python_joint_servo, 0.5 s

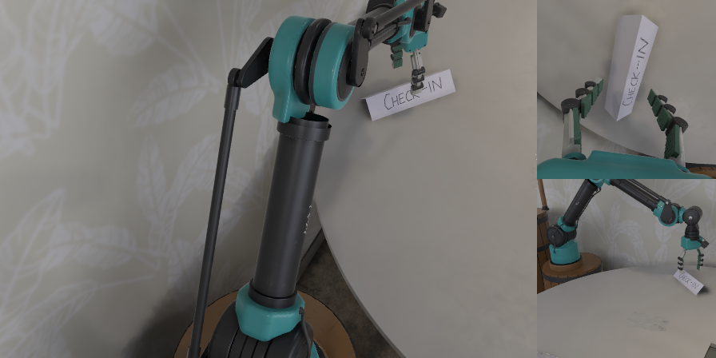R joints -7 42 120 0 90 47, 943 53 814, 0 0 -100, -63 -77 0, 84. Camera 45 -322 1810, 41 41 -81, 53 -83 -16
arm.servo_j([-0.127, 0.734, 2.102, -0.002, 1.572, 0.812])
arm.gripper.move(0.084)

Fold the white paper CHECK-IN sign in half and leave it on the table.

arm.servo_j([-0.126, 0.752, 2.117, -0.002, 1.573, 0.811])
arm.gripper.move(0.067)
